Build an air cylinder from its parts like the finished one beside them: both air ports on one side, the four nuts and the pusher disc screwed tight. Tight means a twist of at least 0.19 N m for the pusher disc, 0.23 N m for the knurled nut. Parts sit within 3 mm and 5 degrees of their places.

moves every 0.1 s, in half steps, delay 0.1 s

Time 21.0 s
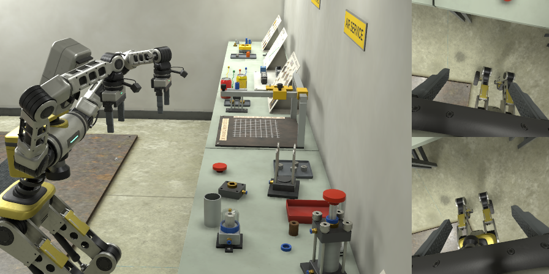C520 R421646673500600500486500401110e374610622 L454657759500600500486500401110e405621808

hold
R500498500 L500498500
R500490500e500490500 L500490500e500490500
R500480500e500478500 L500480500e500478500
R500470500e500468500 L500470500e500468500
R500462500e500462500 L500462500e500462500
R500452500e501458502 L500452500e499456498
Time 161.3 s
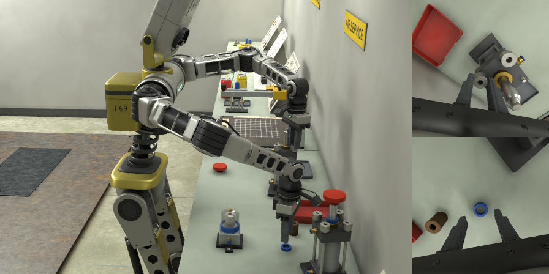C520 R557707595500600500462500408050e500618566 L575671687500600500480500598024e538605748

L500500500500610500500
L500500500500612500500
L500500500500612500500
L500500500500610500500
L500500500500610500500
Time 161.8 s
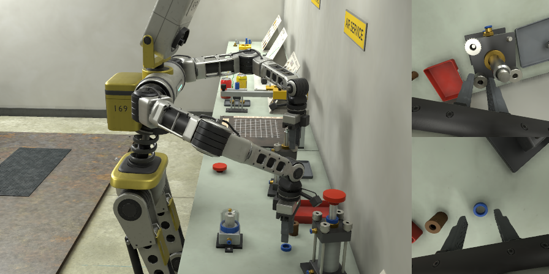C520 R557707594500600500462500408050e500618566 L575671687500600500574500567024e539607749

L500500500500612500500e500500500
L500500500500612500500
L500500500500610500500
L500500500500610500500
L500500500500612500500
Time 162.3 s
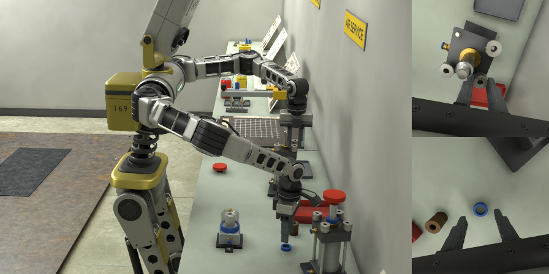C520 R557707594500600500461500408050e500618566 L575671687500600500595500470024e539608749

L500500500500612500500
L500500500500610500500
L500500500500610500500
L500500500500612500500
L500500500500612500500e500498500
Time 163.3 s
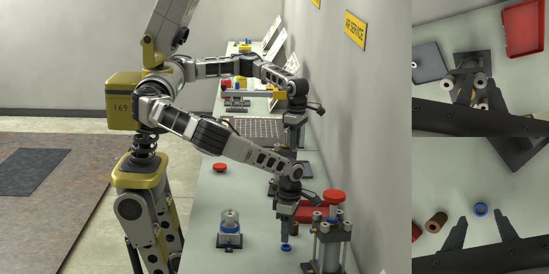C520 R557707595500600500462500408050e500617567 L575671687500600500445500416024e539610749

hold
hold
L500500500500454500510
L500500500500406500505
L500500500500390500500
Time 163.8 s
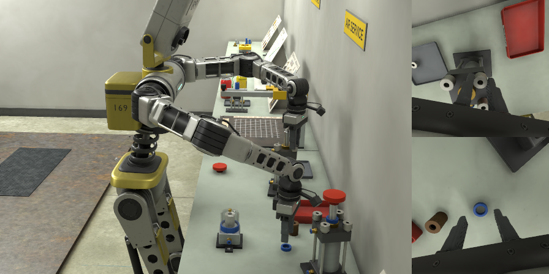C520 R557707595500600500462500408050e500617567 L575671687500600500465500406031e539610749

L500500500500390500500
L500500500500388500500e499488498
L500500500500388500500
L500500500500390500500
L500500500500390500500
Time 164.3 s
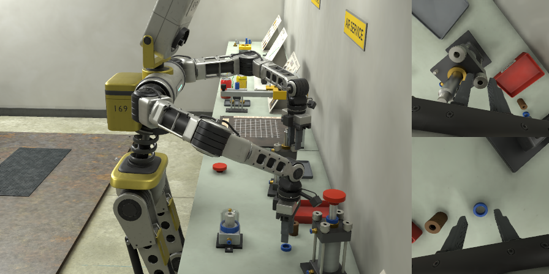C520 R557707594500600500462500408050e500618566 L575671687500600500563500423029e539608749

L500500500500388500500
L500500500500388500500
L500500500500390500500
L500500500500390500500
L500500500500390500500
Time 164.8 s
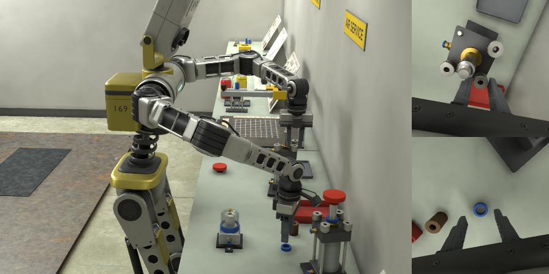C520 R557707594500600500461500408050e500618566 L575671687500600500599500515029e539608749

L500500500500388500500
L500500500500388500500
L500500500502390499500e499486496
L500500500502390499500
L500498500500388500500
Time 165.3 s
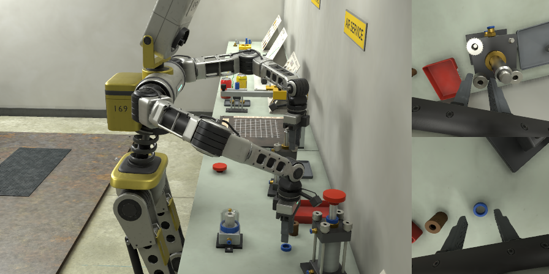C520 R557707595500600500462500408050e500618566 L575671687500600500537500593029e538606748

L500500500500388500500
L500500500500390500500
L499500498500390500500
L500500500500390500500
L500500500500390500500
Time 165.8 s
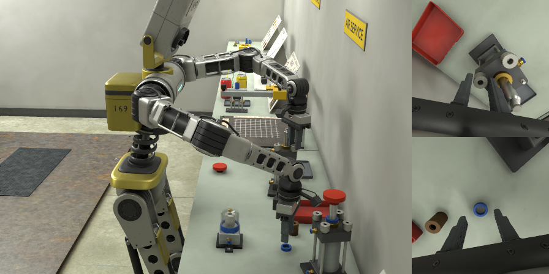C520 R557707594500600500462500408050e500618566 L575671687500600500439500579029e538604748

L500500500500388500500
L500500500500388500500e499486496
L500500500500396500500
L500500500500436500500
L500500500500484500471
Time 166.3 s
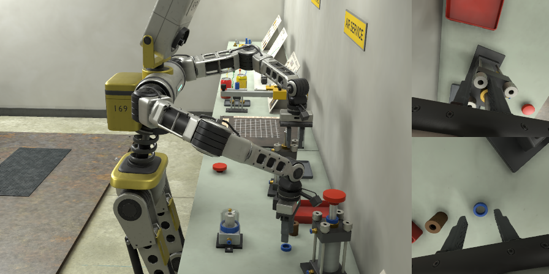C520 R557707594500600500461500408050e500618566 L575671687500600500400500493029e538602747

L500500500500542500500
L500500500500588500500
L500500500500608500500
L500500500500612500500
L500500500500612500500
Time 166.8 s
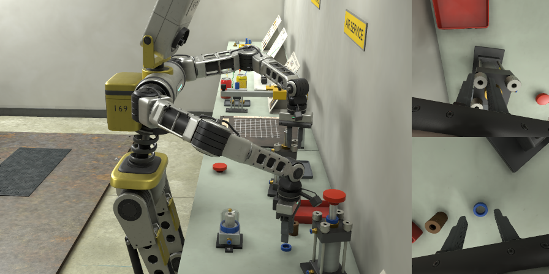C520 R557707595500600500462500408050e500618566 L575671687500600500414500551024e538604748

L500500500500610500500
L500500500500610500500
L500500500500612500500
L500500500500612500500
L500500500500610500500e500500500
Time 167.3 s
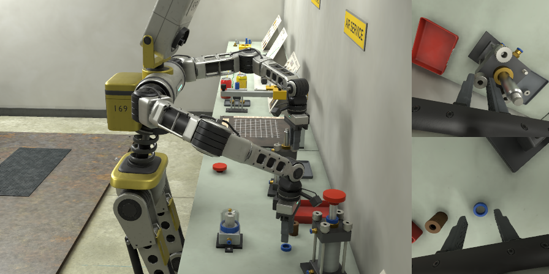C520 R557707595500600500462500408050e500618566 L575671687500600500501500600024e538606748

L500500500500610500500
L500500500500612500500
L500500500500612500500
L500500500500612500500
L500500500500610500500
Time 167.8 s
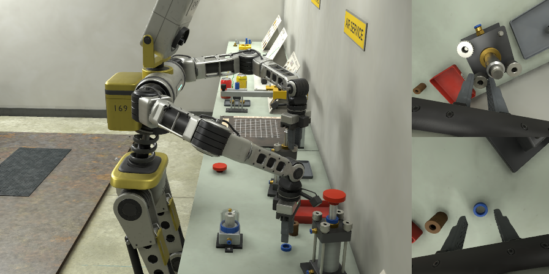C520 R557707594500600500462500408050e500618566 L575672687500600500587500550024e539608749

L500500500500610500500
L500500500500612500500
L500500500500612500500
L500500500500610500500
L500500500500610500500e499498502
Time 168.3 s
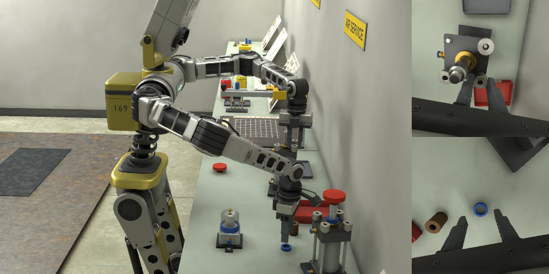C520 R557707595500600500462500408050e500618566 L575672687500600500587500451024e539609749

L500500500500612500500
L500500500500612500500
L500500500500610500500
L500500500500610500500
L500500500500612500500
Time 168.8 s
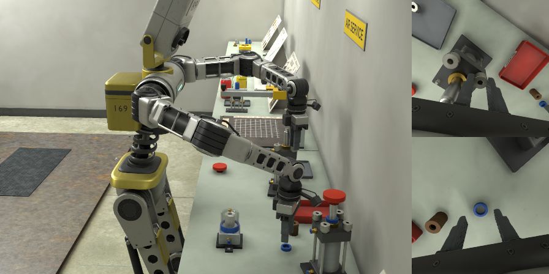C520 R557707595500600500462500408050e500618566 L575672687500600500502500400024e539610749

L500500500500604500500
L500500500500564500500
L500500500500524500500
hold
hold
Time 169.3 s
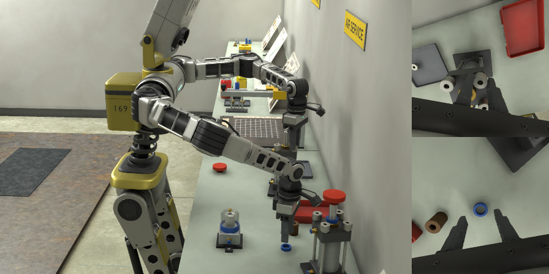C520 R557707594500600500462500408050e500618566 L575672687500600500445500417024e539611749

L500500500500454500510
L500500500500406500505
L500500500500390500500e499488498
L500500500500390500500
L500498500500388500500
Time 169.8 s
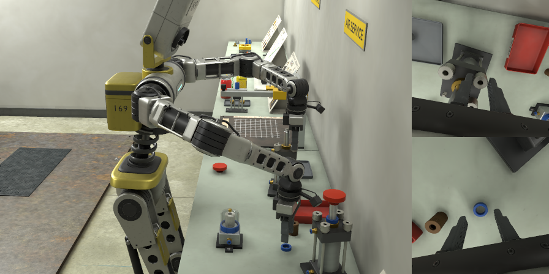C520 R557707595500600500462500408050e500618566 L575672687500600500506500400029e539609749

L500500500500388500500
L500500500500390500500
L500500500500390500500
L500500500500388500500
L500500500500388500500
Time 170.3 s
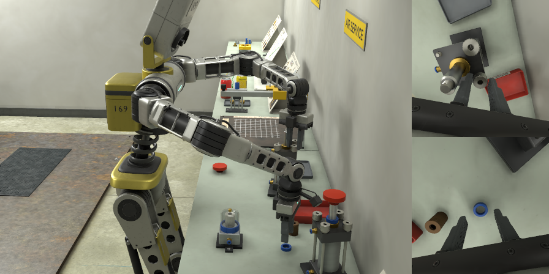C520 R557707594500600500462500408050e500618566 L575672687500600500589500455029e539609749

L500500500500390500500
L500500500499390498500
L500500500499390498500e500492500
L500500500500388500500
L500500500500388500500
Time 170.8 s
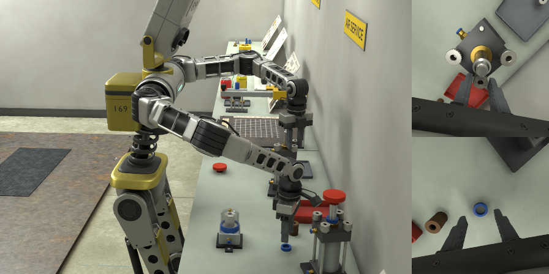C520 R557707595500600500461500408050e500618566 L575672687500600500584500554029e539607749

L500500500500390500500
L500500500500390500500
L500500500500388500500e499486496
L500500500500388500500
L500498500500390500500
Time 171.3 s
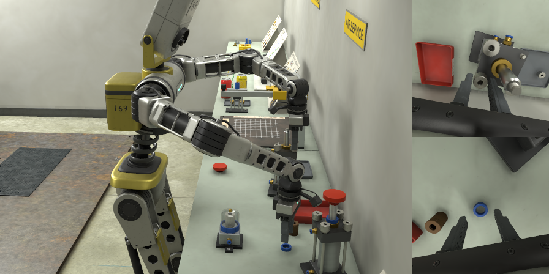C520 R557707595500600500462500408050e500618566 L575672687500600500496500600029e538605748

L500500500500390500500
L500500500500390500500
L500500500500388500500
L500500500500388500500
L500500500500390500500
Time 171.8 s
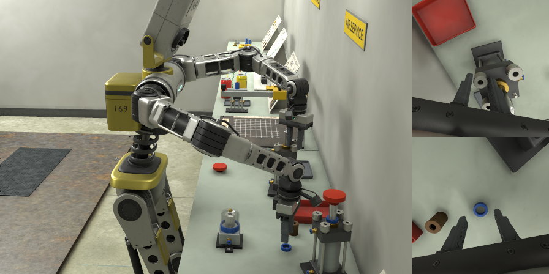C520 R557707594500600500462500408050e500618566 L575672687500600500412500547029e538604748

L500500500500398500500
L499500498500436500500
L499500498500484500471
L500500500500540500500
L501500502500584500500
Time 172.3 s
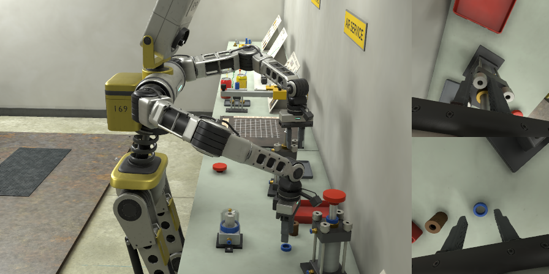C520 R557707594500600500462500408050e500618566 L575672687500600500400500495024e538603747

L501500502500604500500
L501500502500608500500
L501500502500608500500
L501500502500608500500e500498500
L502500499500608500500
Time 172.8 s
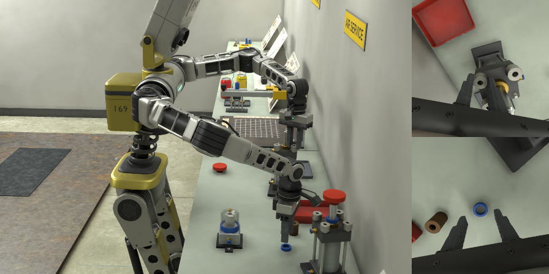C520 R557707594500600500462500408050e500618566 L575672687500600500439500580024e538605748

L502500499500608500500
L502500499500606500500
L502500499500606500500
L502500499500608500500
L502500499499608498500
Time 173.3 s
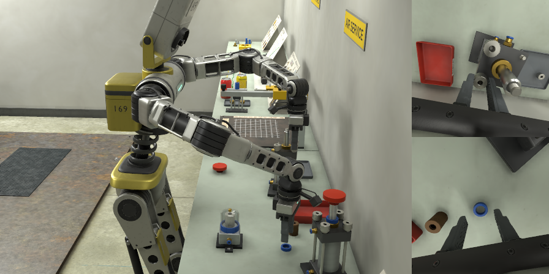C520 R557707595500600500462500408050e500618566 L575672687500600500535500594024e538607748

L502500499499608498500
L502500499500608500500
L501500498500606500500
L501500498500606500500
L501500498500608500500
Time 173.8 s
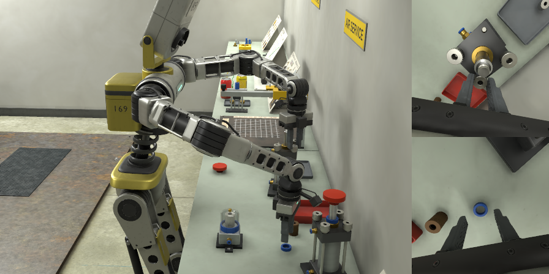C520 R557707595500600500462500408050e500618566 L575672687500600500598500521024e539609749

L499500498500608500500e500498500
L499500498498608501500
L499500498498608501500
L499500498500608500500
L500500500500608500500
